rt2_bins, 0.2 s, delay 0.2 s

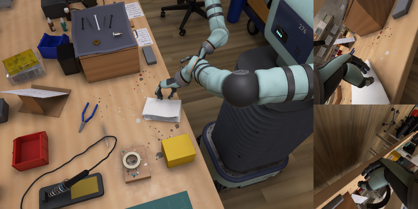R 350 -251 778, 89 -34 -31, 21 90 -37, 15, tips 12 26 105, 18 54 105, 3 53 106. L 480 -95 785, 10 10 -99, -92 38 -6, 20, tips 13 -24 104, 18 -57 105, 3 -56 105. Camera 669 472 1602, -14 -55 -83, -96 27 -1

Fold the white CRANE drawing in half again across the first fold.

0 128 128 128 128 128 128 206 128 128 128 128 128 128 128 128 128 131 127 121 124 132 141 195 128 133 129 128 125 129 128 127 128
